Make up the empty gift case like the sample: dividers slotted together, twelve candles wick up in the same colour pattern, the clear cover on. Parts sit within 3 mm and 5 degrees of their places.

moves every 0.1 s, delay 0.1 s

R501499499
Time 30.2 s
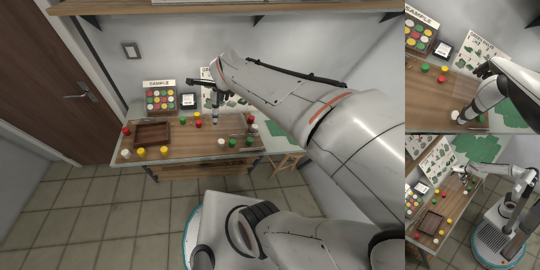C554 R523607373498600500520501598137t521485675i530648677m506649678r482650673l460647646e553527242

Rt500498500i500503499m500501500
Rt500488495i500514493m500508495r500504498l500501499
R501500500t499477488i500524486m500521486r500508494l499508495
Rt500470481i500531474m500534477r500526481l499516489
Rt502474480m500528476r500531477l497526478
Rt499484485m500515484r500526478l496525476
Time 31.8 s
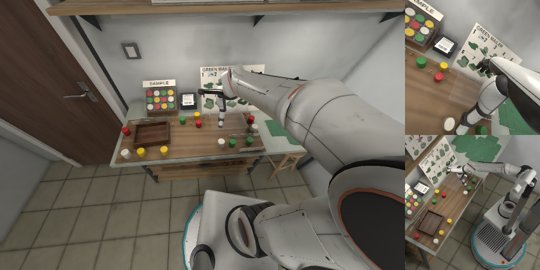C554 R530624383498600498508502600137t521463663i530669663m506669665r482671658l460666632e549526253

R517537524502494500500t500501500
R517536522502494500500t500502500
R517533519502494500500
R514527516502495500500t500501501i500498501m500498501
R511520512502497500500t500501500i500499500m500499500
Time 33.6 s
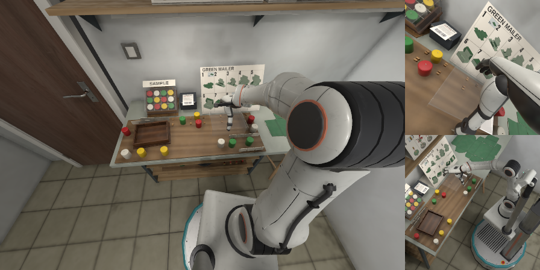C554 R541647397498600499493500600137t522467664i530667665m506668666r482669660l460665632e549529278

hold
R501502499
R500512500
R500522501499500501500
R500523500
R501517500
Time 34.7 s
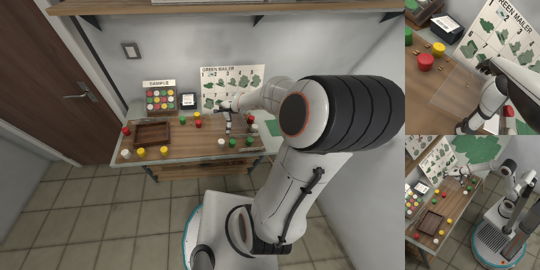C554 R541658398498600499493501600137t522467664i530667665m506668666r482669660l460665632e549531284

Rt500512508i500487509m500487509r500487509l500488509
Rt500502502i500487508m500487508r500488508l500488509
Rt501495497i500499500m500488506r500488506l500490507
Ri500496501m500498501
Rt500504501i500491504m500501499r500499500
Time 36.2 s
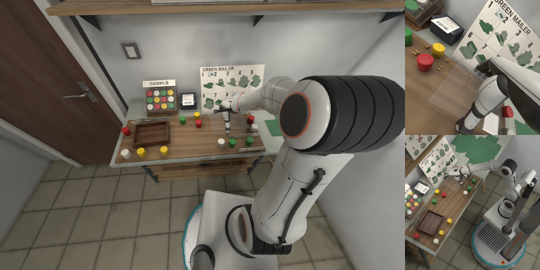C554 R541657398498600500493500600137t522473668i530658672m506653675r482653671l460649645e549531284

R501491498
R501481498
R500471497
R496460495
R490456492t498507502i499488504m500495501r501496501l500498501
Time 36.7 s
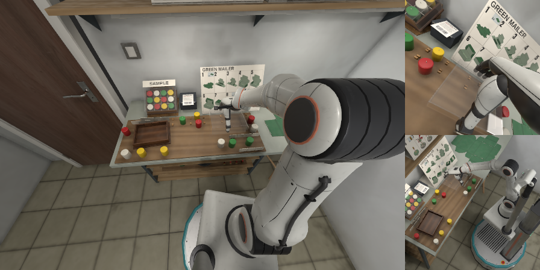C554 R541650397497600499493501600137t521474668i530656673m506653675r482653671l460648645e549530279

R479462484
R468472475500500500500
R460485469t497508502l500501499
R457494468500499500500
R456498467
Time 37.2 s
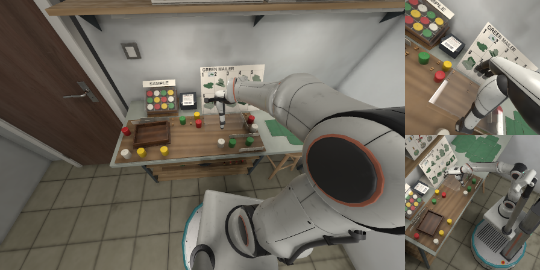C554 R527634388498600500493500600137t521473668i530656673m505653675r482653671l460647646e548526263

R457497466
R457498466500499501500
R457502467
R459510467
R463520470
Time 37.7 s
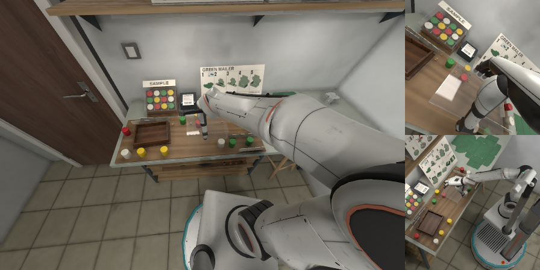C554 R504634371498600501493498600137t521473668i530656673m505653675r482653671l460648645e550526252

R474532479
R483540487
R493534494
R498523497
R500511499
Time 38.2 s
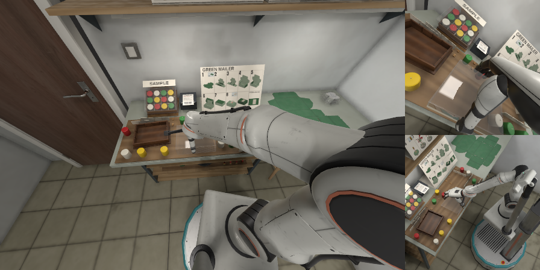C554 R491650361498600501492499600137t521473668i530656673m505653675r482653671l460648645e546526259

R501504499
hold
R501498500501500500500
R501498500
hold
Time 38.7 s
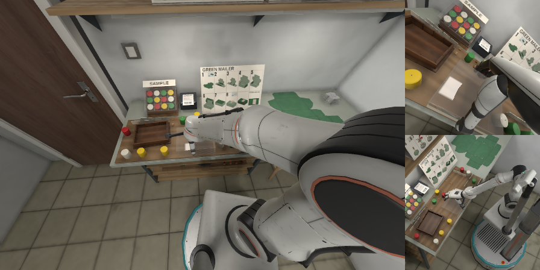C554 R491653361497600501492499600137t521473668i530656673m505653675r482653671l460648645e545526261

hold
Ri500490504m501495501l500501500
hold
hold
Ri499489504l500498501
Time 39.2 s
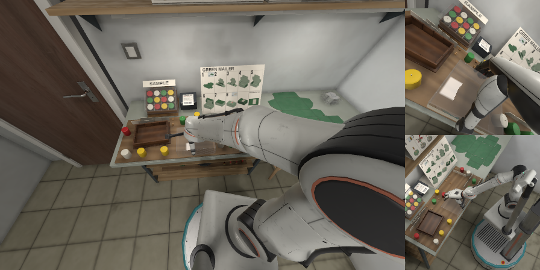C554 R491653361497600501492499600137t521473668i531657673m506653676r483653671l460649645e545526261

R502499500
hold
Rl500501499
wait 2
R502501499501500502500
R503504498502500504500
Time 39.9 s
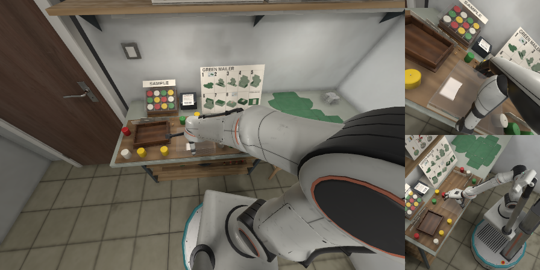C554 R491654361497600501492499600137t521473668i531657673m506653676r483653671l460649644e545526261

R503505498
R502504498501500502500
R501502499
hold
hold
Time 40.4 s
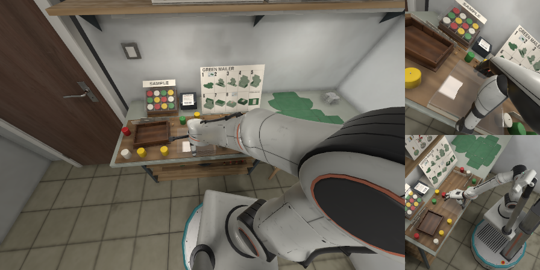C554 R492656361493600503492496600137t521473668i531657673m506653676r483653671l460649644e545526261

R501500499t503506503i499493503m500496501r500497501
Rt498502501i500498501m500499500r500499500
Rt500499500i500500499m500501500r500501500l500501500
Rt500499499i500500499m500501499r500501499l500502499
Rt500498498i500501499m500502498r500502499l500502498
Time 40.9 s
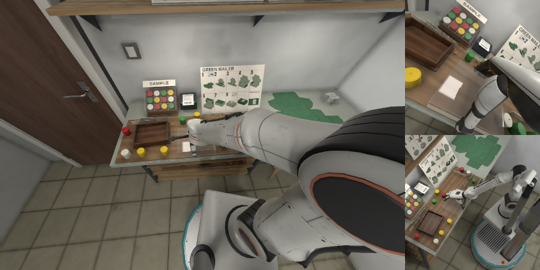C554 R492656361493600503492497600137t521472668i531659672m506654675r482654671l460650644e545526261

Rt500498499i500502499m500502498r500502498l500502498
Rt507493496i500508494m500509494r500508494l499513491
Rt503490494i499509493m500512492l499520485
Rt497494496i499507494m500510493r500509494l500515488
Rt495498498r500508495l500506494
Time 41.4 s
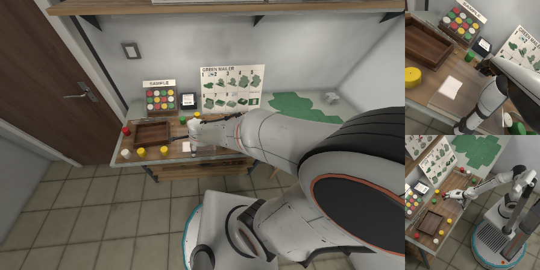C554 R492656361493600503492496600137t526465664i530667665m506665668r482662665l460663634e545526261

Rt497501500
Ri500499500
Rl500499501
Rl500500501
hold
R500497500
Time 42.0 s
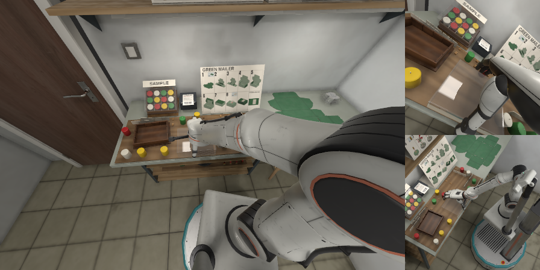C554 R492656361493600503492496600137t521465663i530667664m506668666r482669661l460665632e545526261

R500490500
R501482500
R502476499
R501474499
R500477500
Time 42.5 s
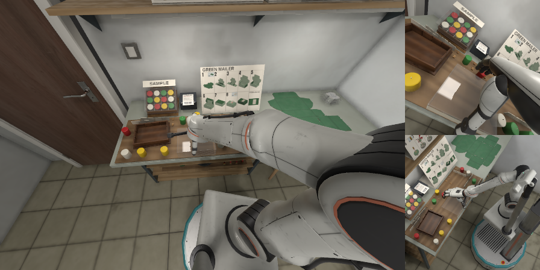C554 R492648361493600503492496600137t521465663i530667664m506668666r482669661l460665633e548526256

R501484500
R501492500
hold
hold
hold
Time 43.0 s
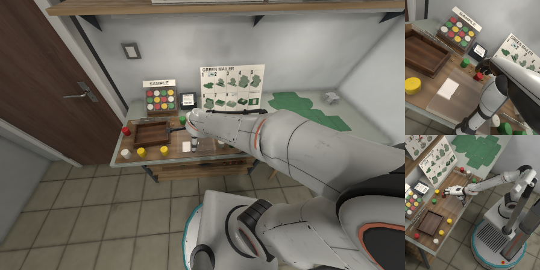C554 R492643361493600503492496600137t521465663i530667664m506668666r482669661l460665633e550526252

hold
Ri499499501m500498500
Rt500505504i497495505m500469503r500484504l500497503
Rt500511508i494484510m501422486r500434501l500469516
Rt499518511i493484510m502406456r502397465l506415508
Rt500515508i495482508m503432444r503413438l510397467
Rt505509504i498492504m502471459r504455441l508428437
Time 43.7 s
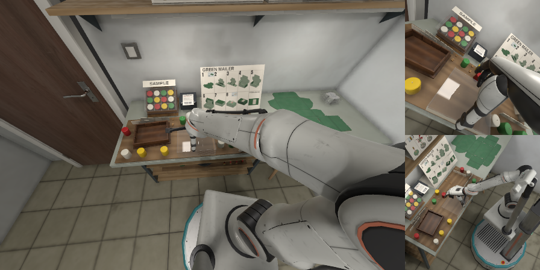C554 R492643361493600503492496600116t520478673i523653674m507578639r483580646l463603650e550526252

Rt501503501i499498501m501493483r502490465l504474447
Rm500497491l500499475
Rr500500493l501500494
Rt499503501r500500497l501500497
R492500501t500510502i500496502l501500499
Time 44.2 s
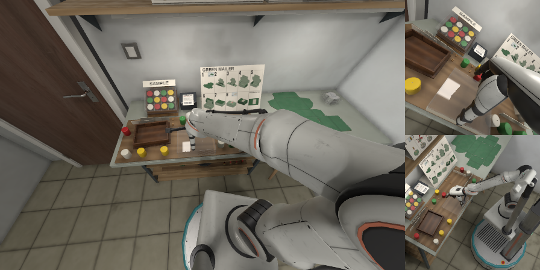C554 R492643361493600503492496600100t522484675i521648676m508562606r486557595l470555586e550526252

R479501503500499500500
R466501504499499499500
R458502503499499499500t500504500i500494501
R453501503499498499500i500493501
R453499504499498499500t500503499i500494500
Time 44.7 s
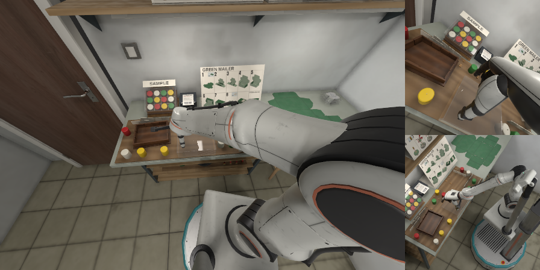C554 R476644363494600502491498600085t522496677i522641678m508562606r486557594l470555585e544526260

R453499506500498499500t500503500i500496500
R451501506500498500500t500504500i500496500
R451502505499498500500t499505500i500495500
R451501505499498500500
R453502505500498500500t500504500i500496500
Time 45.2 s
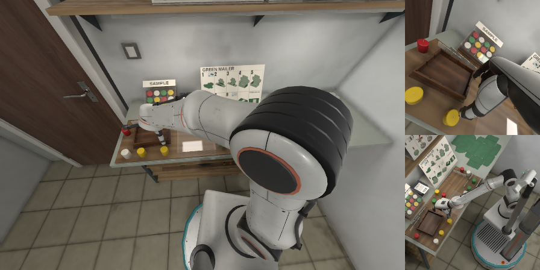C554 R449644366497600500487500599074t522502677i522632678m508562606r486557594l470555585e529530273

R454504506500497500500t500504500i500496500
R463507505t500504500i500495500
R475510504500499501500t500504500i500496500
R487508502t500504500i500496500
R495504500t500504500i500495500
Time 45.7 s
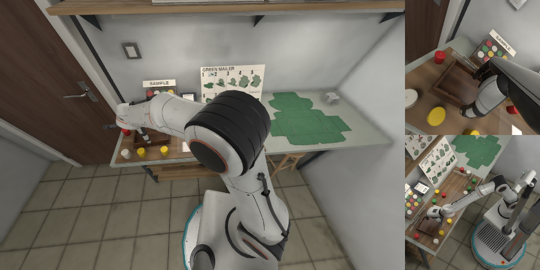C554 R430648369499600498484501599066t522507677i522626678m508562606r486557594l470555585e515537281

Rt500504500
Rt500504500i500495500
Rt500504500i500495500
Rt500504500
R501499500t500504500i500495500
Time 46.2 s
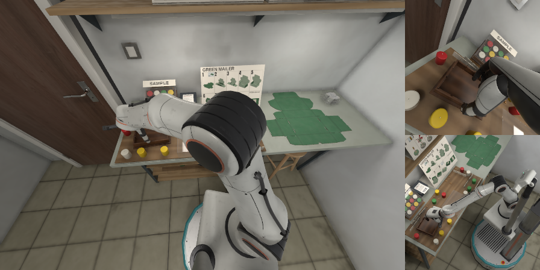C554 R429649369498600499484501599056t522513677i522618678m508562606r486557594l470555585e513538282

Rt500504500i500495500
Rt500504500
Rt500504500i500495500
Rt500504500i500495500
Rt500504500i500495500
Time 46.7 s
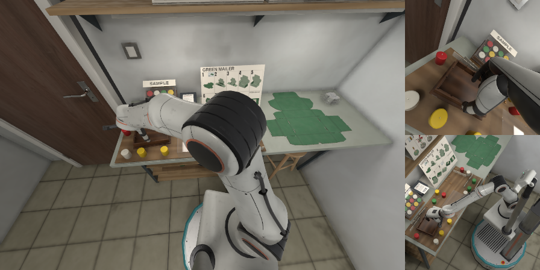C554 R429649369498600499484501599047t522519677i522612678m508562606r486557594l470555585e513538282

Rt500504500i500495500
Rt500504500i500495500
Rt500504500i500495500
Rt499505500i499495500
Rt500505500i499495500
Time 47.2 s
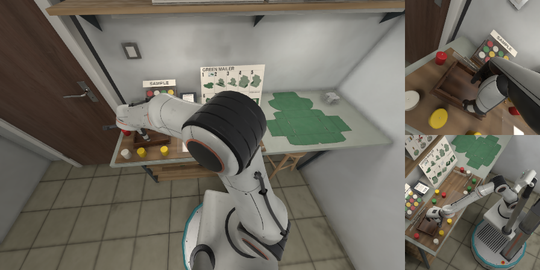C554 R429649369498600499484501599038t522525677i522605678m508562606r486557594l470555585e513538282

Rt500505500i499495500
Rt500505500i500494500
Rt500505500i500494500
Rt500505500i500494500
Rt500505500i500494500
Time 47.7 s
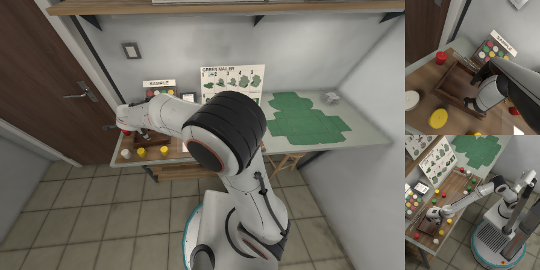C554 R429649369498600499484501599026t521532677i522597678m508562606r486557594l470555585e513538282

Rt500505500i500493500
Rt500505500i500493500
Rt500505500i500493500
Rt500505500i500493500
Rt500505500i500493500
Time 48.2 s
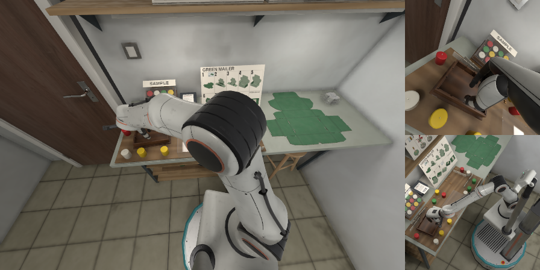C554 R429649369498600499484501599014t521539677i522588679m508562606r486557594l470555585e513538282

Rt500505500i501493500
Rt500505500i501493500
Rt500505500i501493500
Rt500505500i501493500
Rt500506500
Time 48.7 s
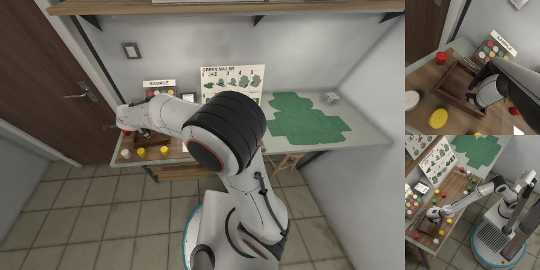C554 R429649369498600499484501599002t522547677i523577679m508562606r486557594l470555585e513538282

Rt499506500i500497499
R501505499t500506500
R502515499t500506500
R502521499500500499500t500507500
R502518497t500503499i500501500
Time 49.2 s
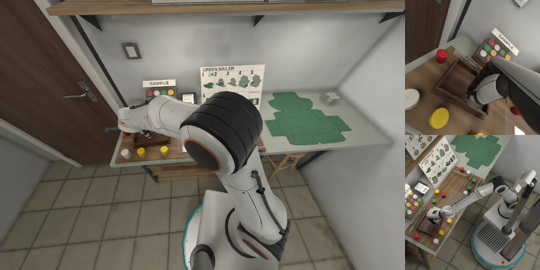C554 R429654369498600499484501599000t521553678i524571678m508562606r486557594l470555585e513539283

R502510494t500503499i500502501
R503504491
R504500489t501508498i501497499m500500499r500500499l500500499
R503500488t502514495i502488495m501500496r500500496l500501497
R503500488t501513496m501499495l501500496
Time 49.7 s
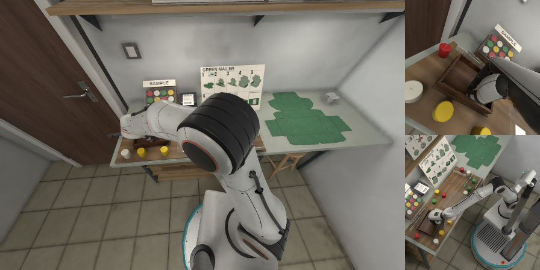C554 R430658365498600499484501599000t521556677i524572678m508562605r486557594l470555584e512539282

R503500488t501505498i500498499m500500495r500500496l501501496
R503499490t501508498i500497499m500500497r500501497
R502498495t501507498i500498499r500501499
Rt501509498i500496499r500501499
R500498501t501508498i501497499
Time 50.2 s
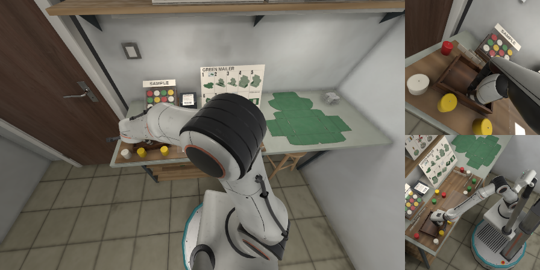C554 R431658361499600499484501599000t521554677i524571678m509562599r486558589l470557580e513538280

hold
Rt501505499i500499500m500500501r500500501l500500501
Rm500500502r500500502l500499502
Rt501505499m500500503
Rt501506498i501497499r499500502l500500502
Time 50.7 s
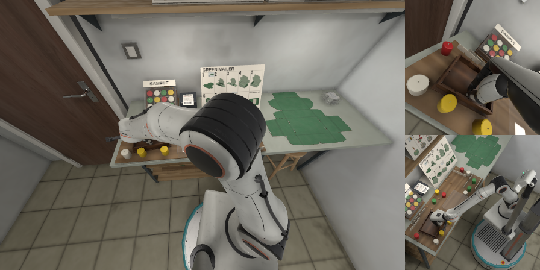C554 R431657361499600499484501599000t521555677i524572678m509562601r486558590l470556582e513538280

Rt501508497i501495498m500500501r499500500l501500500
Rt501507498i501496499m500500499l500500499
Rt501506498i500498499m500500499l500500499
Rt501508498i500497499
Rt501507498i500497499l501500500
Ri500497499m500500499r500500499
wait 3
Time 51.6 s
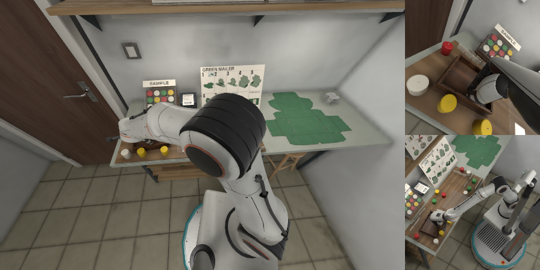C554 R431657361499600499484501599000t521554677i524571678m509562601r486557590l470556581e513538280

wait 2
R501488499
R502476501
R502470513504501501500
R502473528507502501500
R501482541510504502500t501505498i500502500m500500501r500500501
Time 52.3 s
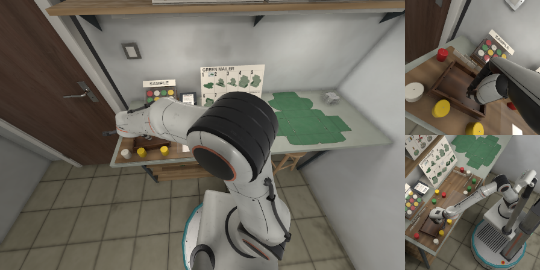C554 R431648365498600503485497599000t521554677i524571678m509562601r486557590l470556581e516536279

R502491548513505502500t501499499i499510502m500500503r500500503l500500502
R502497550514505502500t500496500i498513502m500500505
R501499550515505502500i498512502r500500503l500500503
R501502549515505501500t500497500i498513501
R501505547515505501500
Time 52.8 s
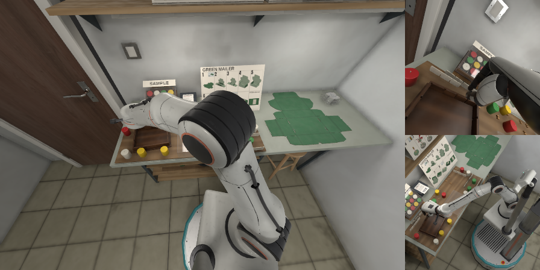C554 R432644392496597525494475597000t521551677i523577679m509562605r486557593l469556584e511541286

R501510537512504501500i499508500
R501513522508502501500i500499498
R500510511506501501500
R500504503
R500501499
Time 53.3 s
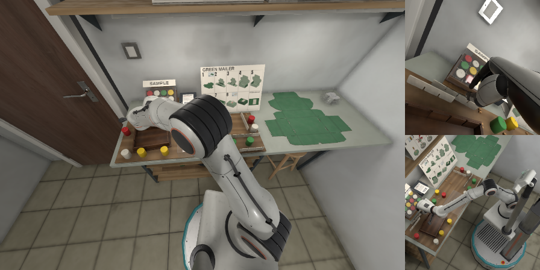C554 R432649408497592539499461592001t521550677i522582678m509562606r486557594l469556585e505549294

R501500499
hold
hold
R501507499500501500500
R501516498500502500500
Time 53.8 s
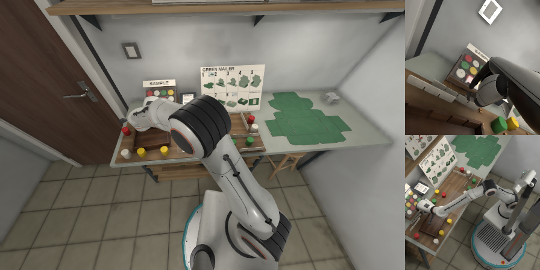C554 R432649408497592540499460592000t521550677i522582678m509562606r486557594l469556585e504549294

R500521498
R499520498
R500517499
R500512499
R501505499
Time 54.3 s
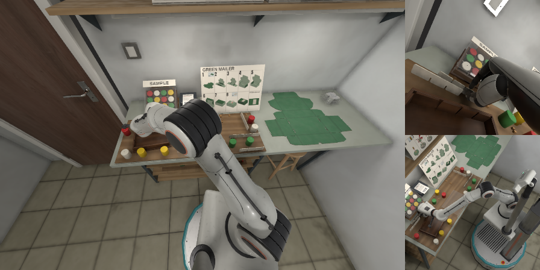C554 R432660407498592540500460592000t521550677i522582678m509562606r486557594l469556585e501554297

R501501499
hold
Rt500503500i500499500
Rt500505500i500497500
hold
Rt500505500i500496500
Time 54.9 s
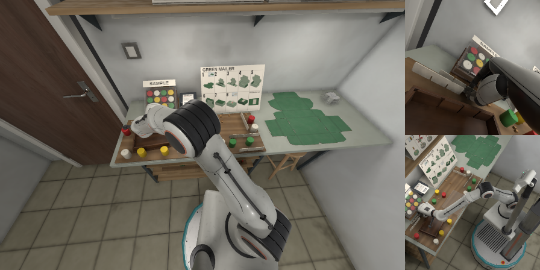C554 R432661407498592540500460592000t521554677i523581678m509562606r486557594l469556585e500554297

Rt500504500i500496500
Rt500504500
Rt500501500i500499500
Rt501505498i501496498m500500498r500500499l501500499
Rt501509496i501491496m500499495r500500496l501501496
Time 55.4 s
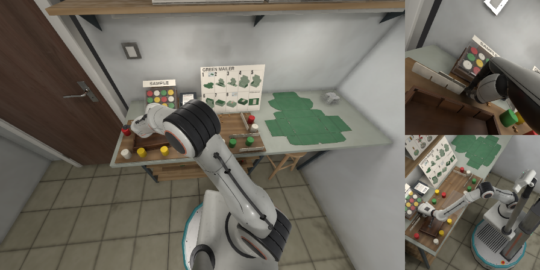C554 R432661407498592540500460592000t521557677i523578678m509562606r486557594l469556585e500554297

Rt501512496i502488496
Rt501511496m500500495r500500496l501501496
R501497499i502490497m500500495r500500496l501501497
R500488499r500501496l501501497
R500478499m500500496r500501496l500501497
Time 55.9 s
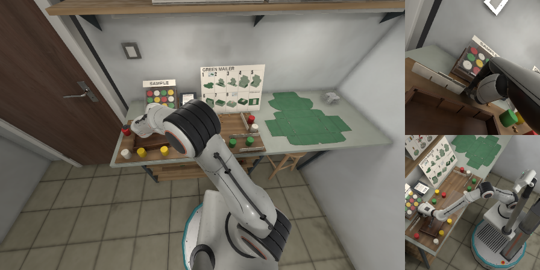C554 R432660407498592540501460592000t521558676i524576678m509562598r486557588l470557579e500554297

R500472498m500500496r500501496l500501497
R501470495499499500500
R503470483496498499500i501490496m500500496r500501496l500501497
R504471470492497498500
R505479458490495498500m500501497r499501497l500501497
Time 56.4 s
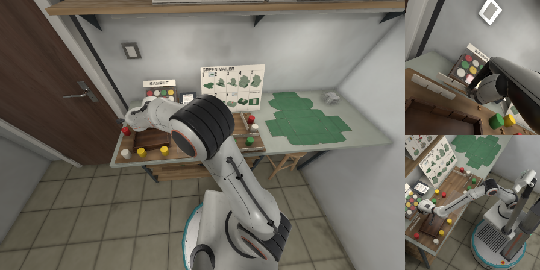C554 R432646402498593536498464593000t521558676i523576678m509562592r486559582l469559575e505547292

R506490452488494497500
R506498449487494496500m500502498r499502498
R506501450486494496500
R506504454487494496500
R505506462489495496500
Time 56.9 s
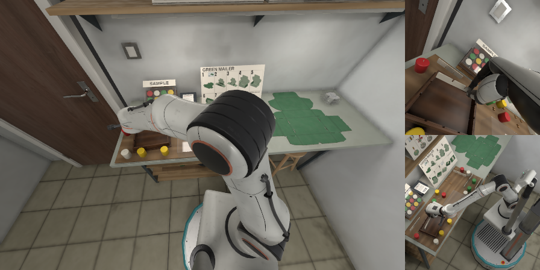C554 R434643376500599516487484598000t521558676i523576677m509564590r485560579l469560572e515537280

R503510476492497498500
R501512488495499499500
R501509496
R500504498
R501500499
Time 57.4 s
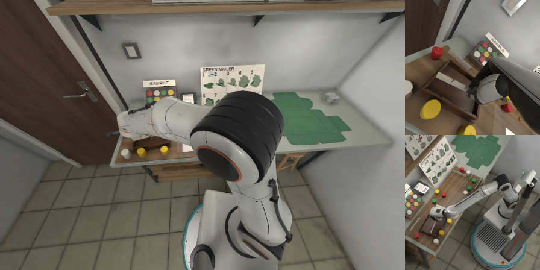C554 R435648367503600507483493598000t521558676i523576677m509564590r485561579l469560572e517535278

hold
hold
R501499499501501500500
R500499499502503500500
R500500498502504500500
R500500498502504500500
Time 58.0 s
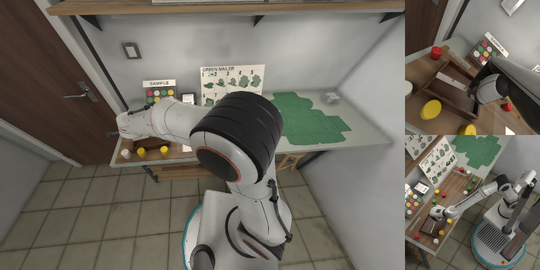C554 R435648367503600508485492599000t521558676i523576677m509564590r485561579l469560572e516535278

R501500498502504500500
R500500499502504500500
R500500499
R501500499501501499500
hold
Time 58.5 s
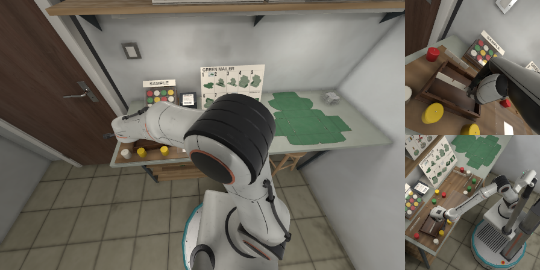C554 R435648366503599511491489599000t521558676i523576677m509564590r485561579l469560572e515536278

hold
hold
R501500500500501499500
R501502500501502498500
R501504499
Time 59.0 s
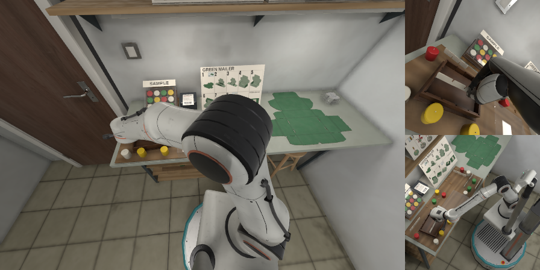C554 R435648366505599512493489599000t521558676i523576677m509564590r485561579l469560572e514536278

R501504499
R501504499
R500504499
R499503499
R498501499
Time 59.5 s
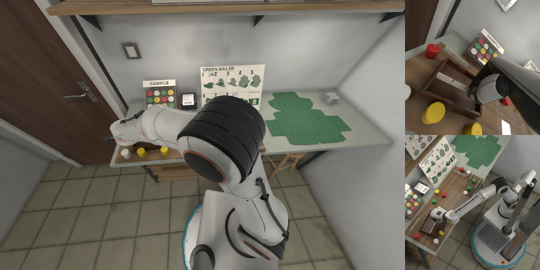C554 R435651366506599512493488599000t521558676i523576677m509564590r485561579l469560572e512537278

R499502499499500502500
R501504499499500504500
R503504499499500505500
R503504499
R502502500500500502500
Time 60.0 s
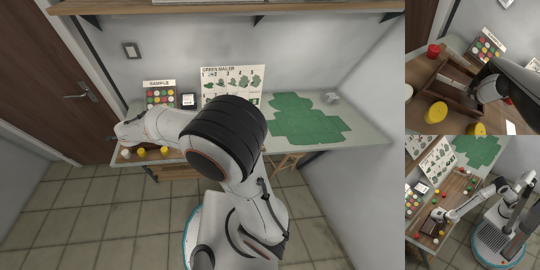C554 R435653366501599511494489599000t521558676i523576677m509564590r485561579l469560572e513537279

R502501500
R502500500
hold
hold
R501495499
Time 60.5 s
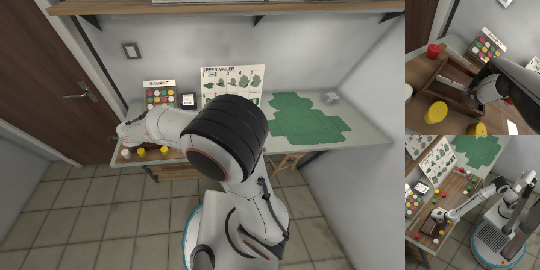C554 R435654366500599511494489599000t521558676i523576677m509564590r485561579l469560572e513537279

R501491499500500501500t503511497
R500490499500501502500
R500491500500501503500
R500491500499500503500
R501491500499500503500
